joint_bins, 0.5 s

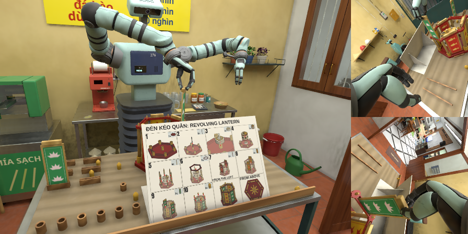R joints 116 38 -103 96 -117 47 -160, 517 29 357, 36 -19 -91, 54 84 3, 7, tips 12 28 104, 17 47 105, 3 47 106. L joints 35 104 -29 114 124 -61 13, 410 367 350, 0 0 -100, -87 50 0, 29, tips 12 -19 104, 17 -60 106, 3 -60 105. Torso joints 455. Base. Camera 1237 -321 510, -87 38 -33, 39 92 3

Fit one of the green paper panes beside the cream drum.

124 125 126 128 120 126 136 0 128 128 128 128 128 128 128 128 128 128 128 128 128 128 128 128 92 128 128 128 128 128 128 128 128 128 128 128 128 128
